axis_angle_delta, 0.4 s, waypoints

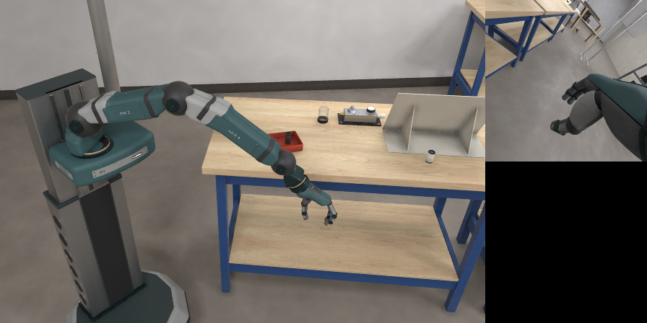R 695 396 987, 0 0 -100, 86 51 0, 50, tips 15 14 125, 21 79 126, 4 80 125. Base. Camera 1286 -518 1960, -58 57 -58, 71 71 -1

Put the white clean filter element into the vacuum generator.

position: 0.0 0.0 0.0; rotation: -0.83 -0.27 -0.49 0.1; gripper: 5.0; thumb: 0.0 0.0 0.0; index: 0.0 0.1 0.0; middle: 0.0 0.0 0.0
base: 13.3 1.1 9.3
